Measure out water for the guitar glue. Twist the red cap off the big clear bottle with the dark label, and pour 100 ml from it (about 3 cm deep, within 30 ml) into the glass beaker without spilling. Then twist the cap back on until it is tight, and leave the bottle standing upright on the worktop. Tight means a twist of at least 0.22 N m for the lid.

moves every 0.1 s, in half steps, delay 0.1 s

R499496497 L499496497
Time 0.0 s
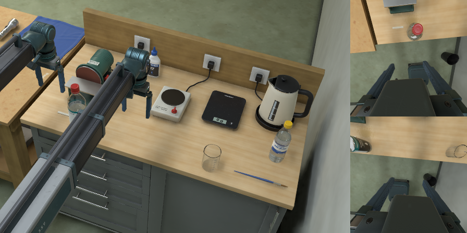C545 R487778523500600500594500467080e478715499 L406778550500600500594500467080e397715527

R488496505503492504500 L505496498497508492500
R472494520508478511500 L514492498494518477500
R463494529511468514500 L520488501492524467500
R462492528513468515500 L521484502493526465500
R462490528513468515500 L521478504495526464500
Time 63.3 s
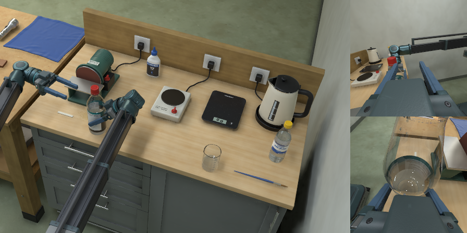C545 R440835571431568523532501595075e476792532 L422792562588499453453500412060e363792566

hold
R502494496
hold
hold
hold
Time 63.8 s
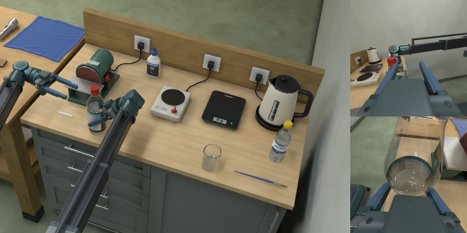C545 R440835571431569523532501595080e476792532 L422792562588499453453500412060e363792566

R514496494
R530496488
R546496483
R558494477
R571494475
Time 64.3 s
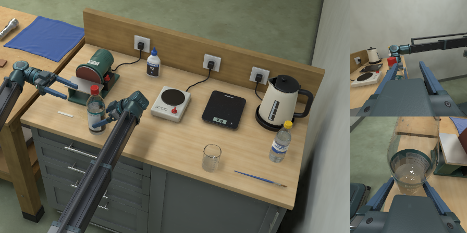C545 R446835569431569523532501595080e481792530 L422792562588499453453500412060e363792566

R571496473
R561496477
R545496482
R525496490
hold
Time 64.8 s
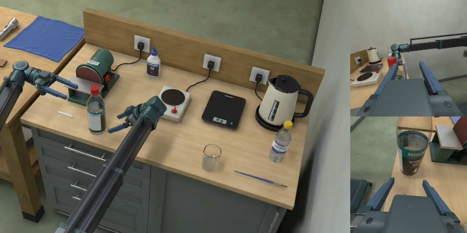C545 R462835563431569523532501595080e496792525 L422792562588499453453500412060e363792566

hold
hold
hold
hold
hold
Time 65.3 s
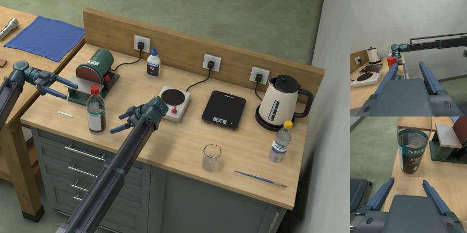C545 R463835563431569523532501595080e496792525 L422792562588499453453500412060e363792566

hold
R501494498
hold
R501496498
hold
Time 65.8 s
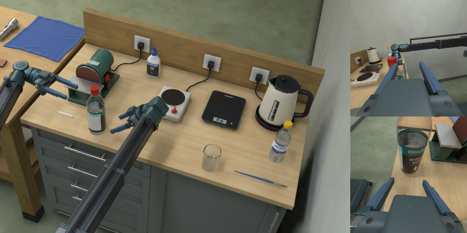C545 R463835563431568523532501595080e497792525 L422792562588499453453500412060e363792566

hold
hold
hold
hold
hold
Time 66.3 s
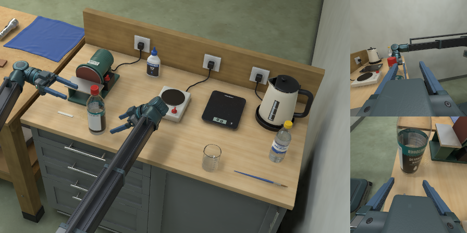C545 R463835563431569523532501595080e496792525 L422792562588499453453500412060e363792566

done
